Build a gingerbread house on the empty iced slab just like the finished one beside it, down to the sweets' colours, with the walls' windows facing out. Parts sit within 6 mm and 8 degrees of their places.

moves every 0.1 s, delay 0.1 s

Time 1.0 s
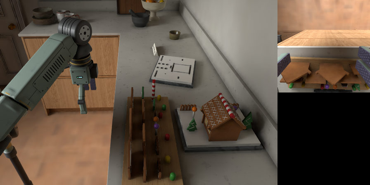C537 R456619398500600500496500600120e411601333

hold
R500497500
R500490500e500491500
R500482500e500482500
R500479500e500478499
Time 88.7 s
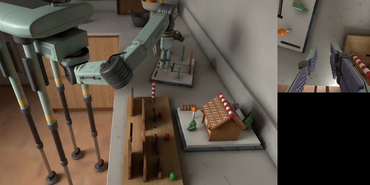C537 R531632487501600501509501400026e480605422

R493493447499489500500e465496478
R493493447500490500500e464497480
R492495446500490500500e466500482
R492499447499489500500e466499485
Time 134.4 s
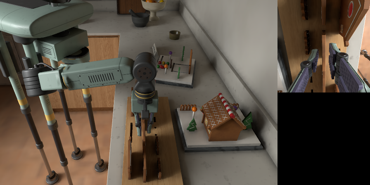C537 R505643389500600500400500499021e418603402

R499518499
R499512500
R500507501
R500504500
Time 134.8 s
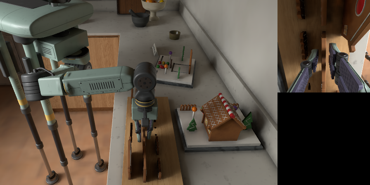C537 R505651389500600500400500499021e417606401

hold
R500500500
hold
R500500500500500500487
R500500500
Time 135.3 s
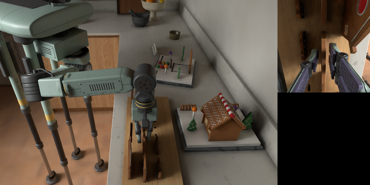C537 R505652389500600500400500499021e417606401

hold
hold
hold
hold
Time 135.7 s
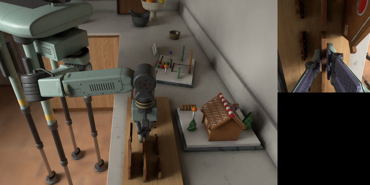C537 R505652389500600500400500499008e417606401

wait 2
R501489500
R502477502
R508467510500497500500
R516466519500494500500
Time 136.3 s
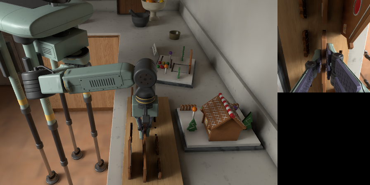C537 R506645389500600500400500499008e418604402

R527474527500491500500
R535483534500489500500
R535491540500488500500
R532494544500488500500e532497504
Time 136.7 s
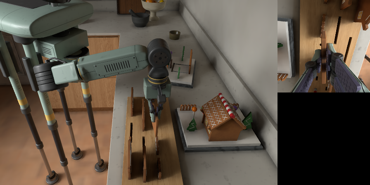C537 R517636402500600500401500485008e428599404

R527495547500488500500e530497505
R523494548500489500500e527496507
R519494550500489499500
R517495552500488499500
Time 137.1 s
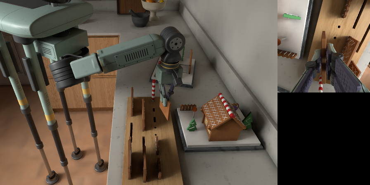C537 R528633421500600500405500469008e441597407

R517496552500488500500e532506505
R518496553500488500500e537509506
R518495552501488500500
R515494551501489500500
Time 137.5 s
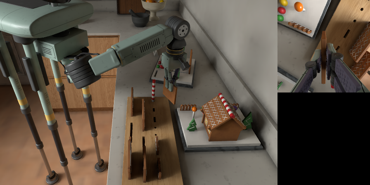C537 R535632443500600499412500453008e454597410

R515494552500489500500
R515495552500489500500
R514495552501488500500
R513494552501488500500
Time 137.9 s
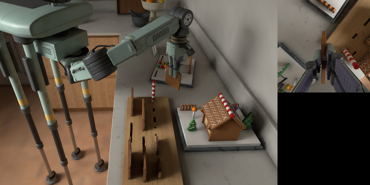C537 R541629465500600499421499439008e467595418

R512494553500488499500
R513495554500488499500e532500528
R513496553500489499500e538511529
R514496554501489500500e538511533
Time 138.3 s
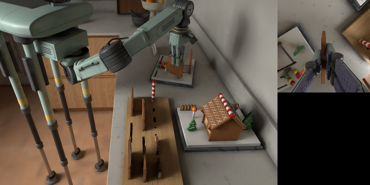C537 R546627488500600499433500426008e480593429

R514495553501488500500e532504538
R514495551500488500500e526499540
R514497551500488499500e525500543
R515499552500488499500
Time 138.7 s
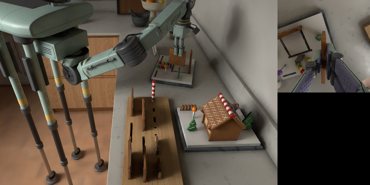C537 R552625509499600500446499416008e493596445

R516501553500488499500
R517504552501489499500
R518512550501489499500
R518521544500489499500
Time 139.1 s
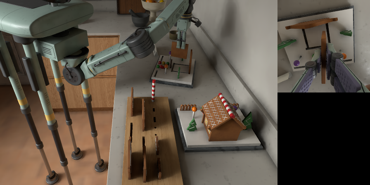C537 R558626532500600500461500408008e502597465

R517530534500490499500
R515537525500491499500
R511533511
R508525504501498500500
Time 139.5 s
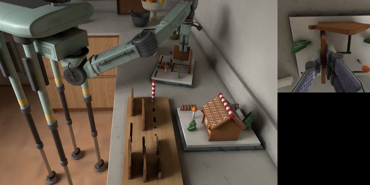C537 R564639545500600499474499403008e507603479

R504512499501499500500
hold
hold
hold
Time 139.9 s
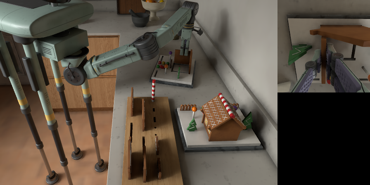C537 R566644545500600500475500403008e509606479

R500500500
R502502499
R504503498
R504504498
R502503499
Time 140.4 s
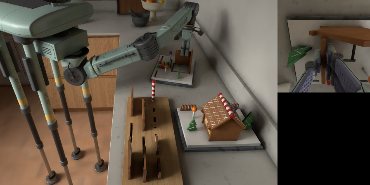C537 R567644545500600500475500403008e509607479

R501503499
R500502500
R500503500
R500503500
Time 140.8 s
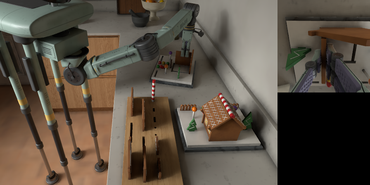C537 R567646545500600500475500403008e509607479

R500504499
R500504500
R500504500
R500503500
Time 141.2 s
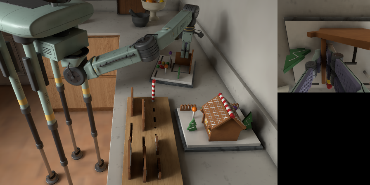C537 R567647544500600500475500403008e509608478

R499502500
R499501500
hold
hold
R500500500500500500513
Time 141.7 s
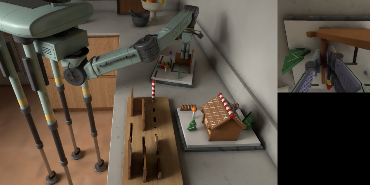C537 R567648544500600500475500403008e510608478

hold
hold
hold
hold
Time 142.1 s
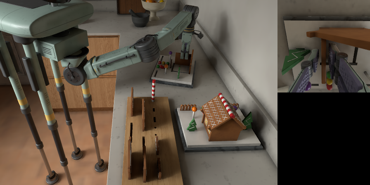C537 R567648544500600500475500403021e510608478

hold
hold
R501489500500500500507
R499477499
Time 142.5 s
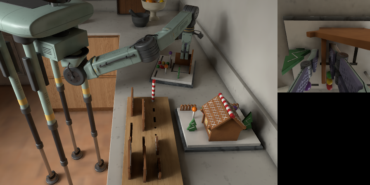C537 R567648544500600500475500403021e510608478

R489468497500500499500
R476470494500500498500
R461483490499500498500
R451500487499500498500
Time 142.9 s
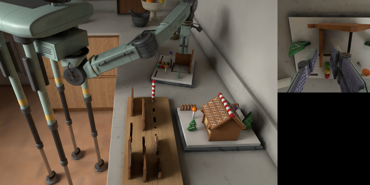C537 R562637543502600500475500403028e507603476

R448513487499499497500
R448520488499499497500
R456526490499500498500e492505469
R465530492499500499500
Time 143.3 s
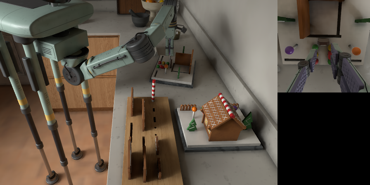C537 R541641538507600498476500403028e501599458

R478529495
R489524497
R497513499
R500505500500500500500
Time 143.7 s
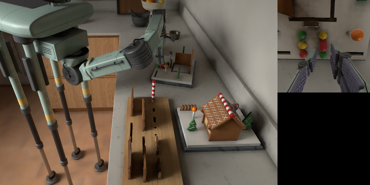C537 R531652535509600498476500403028e500602451

hold
hold
R501506500
R501512500501501501500
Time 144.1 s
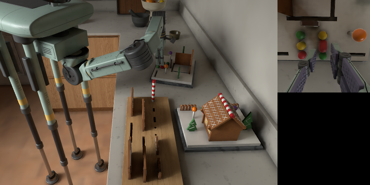C537 R531653535509600497476500403028e500603451

R501513500
R501510499500501500500
R500508500
R500506500
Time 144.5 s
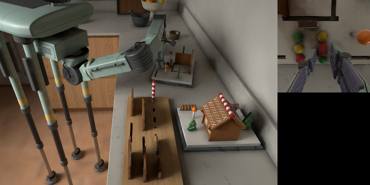C537 R532658535508600498475500403028e501605450

R500503500
R500501500
hold
hold
R500500500500500500488
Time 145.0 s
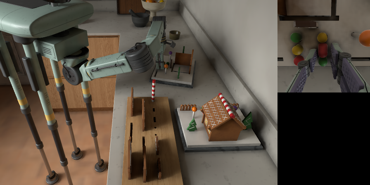C537 R532659535508600498475500403028e501606450

hold
hold
hold
hold
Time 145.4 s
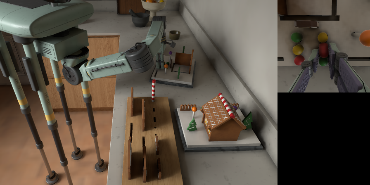C537 R532659535508600498475500403019e501606450

hold
R500498499500500500496
R500495500
R500490500
R500486500
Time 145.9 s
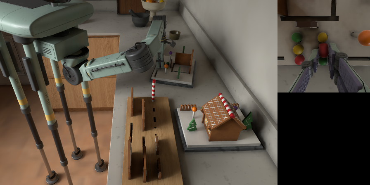C537 R532658535508600498475500403018e501605450

R500484500
R501484500
R501487500
hold
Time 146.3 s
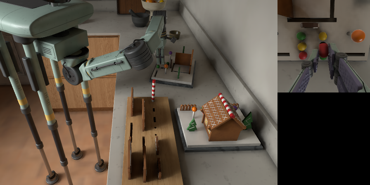C537 R532651535508600498475500403018e500602451

hold
hold
hold
R500500500500493500500
R499500500500486500500
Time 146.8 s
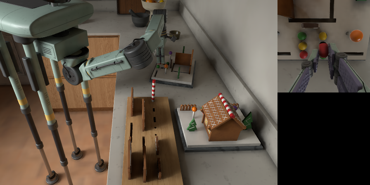C537 R532651535508600498475500403018e500602451

R499500499500481500500
R498500499500478500500
R498500499500472500500
R498500498500468500500e504516494
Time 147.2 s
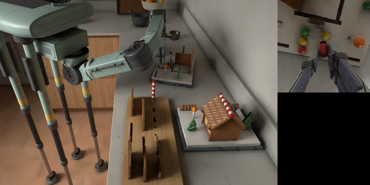C537 R531651535509600500500500400018e501604449

R498500498500466500500
R498500499500465500500
R498500500500465500500
R498501499500465500500
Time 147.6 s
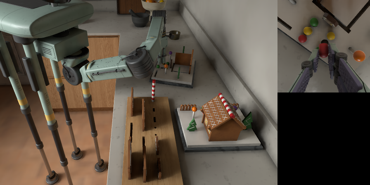C537 R531650534508600504546500411018e502610447

R499500499500466500500
R499500499499466500500e501504499
R499500499499465501500e499497500
R500499498498464501500
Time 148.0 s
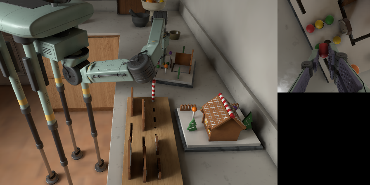C537 R530651534505600507583500444018e503615446

R501499496495465501500
R500500495491466501500e501488511
R500500494488466500500e500481514
R500499494485465498500
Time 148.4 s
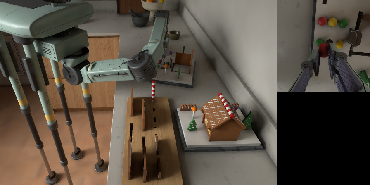C537 R530651532501600501600500492018e504613448

R500499493485465496500
R500499492485465495500
R499499491486465493500
R499500492487466491500
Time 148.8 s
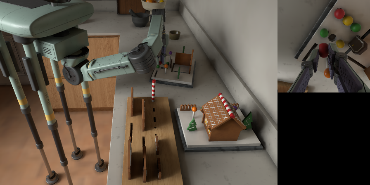C537 R530650529510598483591498542018e504608454

R500501492488466489500
R500502493489467488500
R500504494491471487500
R500506495492476487500
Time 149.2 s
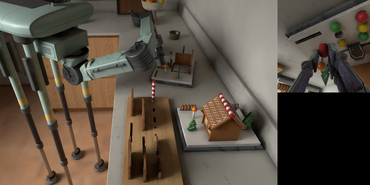C537 R530651526535591477559498581018e502605451

R499507497494480486500
R499508499495483486500
R499506499496490489500
R500504500498496492500e499500501
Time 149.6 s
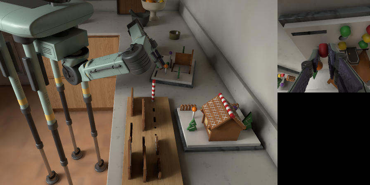C537 R530653525559579483531497595018e498604445

R500502501499500495500e502501502
hold
R500500500500500500500
hold
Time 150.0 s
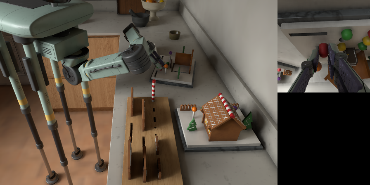C537 R530655525566573483528497596018e498604445

hold
R500501500
R500503499
R499505499
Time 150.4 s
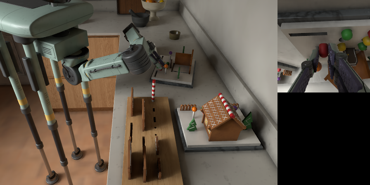C537 R530655525566574484528497596018e498604445

R500505500
R500504501
R500503500
R500503500
